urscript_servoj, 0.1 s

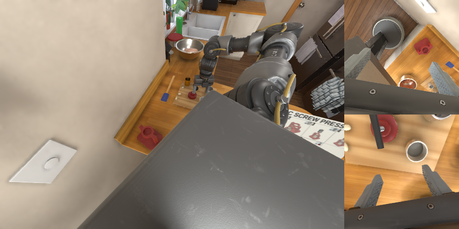R joints 117 90 -136 107 -72 -5 -27, 315 -591 1058, -1 1 -100, -72 -69 0, 74. L joints 160 17 -102 116 -61 64 -113, 309 89 1511, 0 0 -100, 74 -67 0, 110. Torso joints 942. Base. Head -49 57. Camera 96 -52 1624, 36 -41 -84, -75 -66 0
servoj([2.0396, 1.5673, -2.3667, 1.8689, -1.2630, -0.0846, -0.4770]) # right
rq_move(83) # right
servoj([2.7996, 0.2921, -1.7799, 2.0163, -1.0729, 1.1140, -1.9788]) # left
rq_move(0) # left
set_torso([0.942])
set_base([0.000, 0.000, 0.0000])
set_head([-0.8498, 0.9989])

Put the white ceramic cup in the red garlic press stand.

servoj([1.9586, 1.5986, -2.4116, 1.7919, -1.1319, -0.1064, -0.4488]) # right
servoj([2.7959, 0.2933, -1.7786, 2.0212, -1.0708, 1.1094, -1.9739]) # left
set_torso([0.944])
set_base([0.000, 0.000, 0.0003])
set_head([-0.8477, 0.9978])
